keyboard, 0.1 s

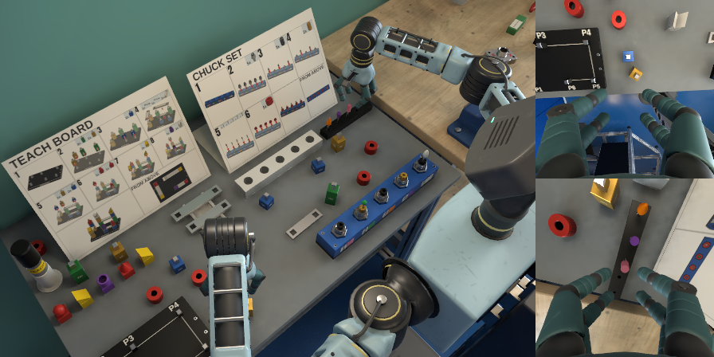R 250 1030 1009, 0 100 0, -84 0 54, 32, tips 18 -24 131, 19 24 131, -19 23 131, -19 -23 131. L -63 929 379, 0 100 0, 81 0 59, 44, tips 19 30 131, 19 -30 131, -19 -29 131, -19 30 131. Base. Camera 1119, 0 82 57, 100 0 0

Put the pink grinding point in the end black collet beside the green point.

R> f6 x5 thumb 0 4 0 index 0 -5 0 middle 0 -5 0 ring 0 4 0
